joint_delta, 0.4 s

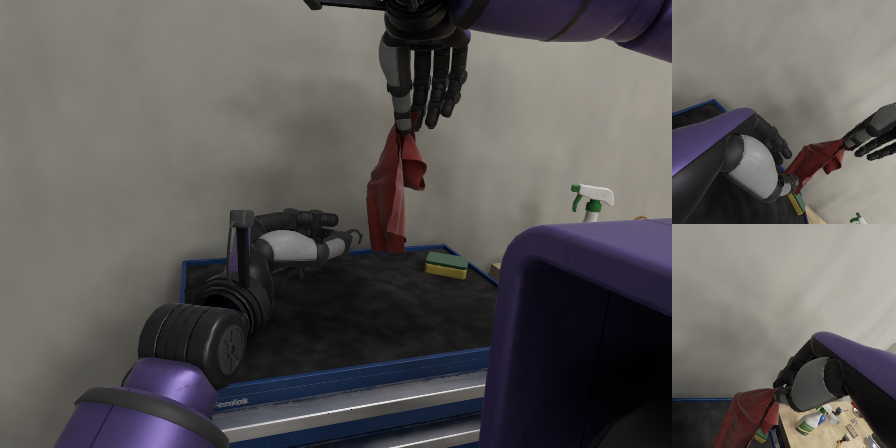R joints 125 -19 -88 58 -121 114 -85, 793 166 360, 31 -21 -93, 77 -52 38, 0, tips 26 72 218, 37 94 221, 7 89 220, -22 88 213, -48 91 191. L joints 0 48 11 134 66 -30 84, 678 327 180, 34 -94 0, -94 -34 0, 36, tips 26 -51 218, 37 -113 219, 7 -113 219, -22 -114 213, -48 -118 191. Torso joints 396. Camera 12 541 431, 90 -29 -32, -29 -96 5

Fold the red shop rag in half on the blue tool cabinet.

Rt502527490i499482493m501492496l500501500 L552396443535324414578501t500500500i500500499m500500501r500500500l501500500
